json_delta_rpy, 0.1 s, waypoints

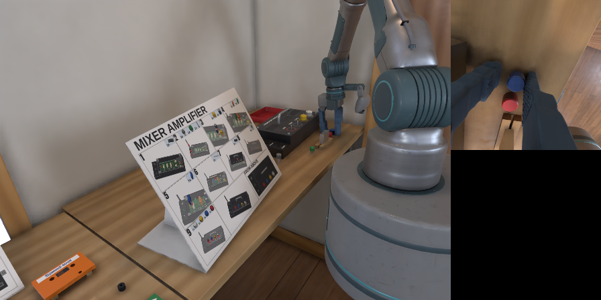R 314 -411 812, -11 0 -99, -99 1 11, 35. Base. Camera -46 691 1282, 58 -69 -43, -78 -62 -7

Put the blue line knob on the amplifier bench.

{"arm": {"position": {"x": 0.6, "y": 0.3, "z": 0.6}, "rotation": {"roll": -0.1, "pitch": -0.2, "yaw": 0.0}, "grip": 0.40}, "base": {"forward": 0.0, "left": 0.2, "turn_left": 0.0}}
